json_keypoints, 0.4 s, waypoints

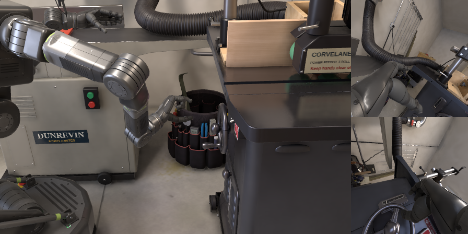R 490 -459 705, 85 -46 -27, 50 51 71, 30, tips 15 16 124, 15 78 125, 6 44 74, -10 40 66, -21 39 60. L 484 -63 944, 38 -87 -32, -92 -32 -22, 96, tips 15 12 123, 21 -106 124, 4 -106 125, -13 -107 122, -28 -104 102. Camera -404 -1277 1368, 62 61 -50, 69 -72 -2
{"right": {"points": [388.8, -404.0, 737.0, 477.9, -471.9, 687.1, 502.9, -446.5, 722.6], "thumb": [15.0, 15.7, 124.3], "index": [15.1, 78.4, 125.3], "middle": [5.9, 43.6, 74.4], "ring": [-10.1, 40.2, 66.5], "little": [-21.4, 38.9, 59.6]}, "left": {"points": [438.5, 41.4, 982.4, 430.4, -81.5, 931.3, 537.3, -44.4, 957.1], "thumb": [15.0, 12.0, 123.1], "index": [21.1, -105.6, 124.2], "middle": [4.0, -106.2, 125.3], "ring": [-12.6, -106.9, 121.5], "little": [-28.1, -104.4, 102.2]}}

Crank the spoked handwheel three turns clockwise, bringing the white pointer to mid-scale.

{"right": {"points": [382.7, -411.1, 690.2, 473.5, -476.5, 641.7, 495.2, -454.7, 672.3], "thumb": [15.0, 20.7, 124.3], "index": [15.1, 73.4, 125.2], "middle": [5.9, 43.6, 74.5], "ring": [-10.2, 40.2, 66.6], "little": [-20.6, 39.0, 59.7]}, "left": {"points": [438.5, 41.4, 982.2, 430.5, -81.6, 931.3, 537.4, -44.5, 957.2]}}
